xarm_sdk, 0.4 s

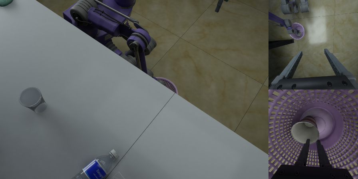R 436 -64 121, 5 21 -98, -100 0 -5, 24. L 525 178 836, 0 0 -100, 0 100 0, 80. Camera 728 -714 1520, -31 37 -88, 78 63 -1
right.set_servo_cartesian([435.7, -64.3, 121.1, -177.2, 12.0, -89.5])
right.set_gripper_position(256)
left.set_servo_cartesian([524.6, 177.7, 836.5, -180.0, 0.0, 180.0])
left.set_gripper_position(850)

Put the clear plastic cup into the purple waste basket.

right.set_servo_cartesian([435.8, -64.4, 138.1, -177.1, 12.0, -89.5])
left.set_servo_cartesian([524.5, 177.7, 836.5, -180.0, 0.0, 180.0])
